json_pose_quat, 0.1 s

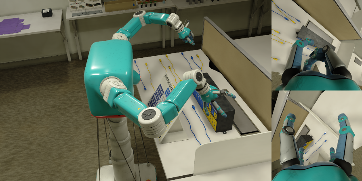R 533 -337 1176, 64 0 -77, -77 0 -64, 126, tips 0 -73 123, 72 0 123, 0 72 123, -72 0 123. L 530 343 1174, 64 0 -77, 77 0 64, 0, tips 0 -15 98, 18 0 123, 0 15 77, -18 0 123. Base. Camera 171 -1354 2014, -2 82 -58, 100 -2 -7
{"right": {"position": [0.533, -0.337, 1.176], "rotation": [0.242, -0.665, 0.664, -0.241], "gripper": 0.126, "thumb": [0.000, -0.073, 0.123], "index": [0.072, 0.000, 0.123], "middle": [0.000, 0.072, 0.123], "ring": [-0.072, 0.000, 0.123]}, "left": {"position": [0.530, 0.343, 1.174], "rotation": [0.241, 0.666, 0.664, 0.241], "gripper": 0.000, "thumb": [0.000, -0.015, 0.098], "index": [0.018, 0.000, 0.123], "middle": [0.000, 0.015, 0.077], "ring": [-0.018, 0.000, 0.123]}, "base": [0.000, 0.000, 0.000]}

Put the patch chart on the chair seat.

{"right": {"position": [0.532, -0.337, 1.177]}, "left": {"position": [0.529, 0.343, 1.175], "thumb": [0.000, -0.023, 0.085], "index": [0.019, 0.000, 0.124], "middle": [0.000, 0.017, 0.079]}, "base": [0.007, -0.004, 0.093]}
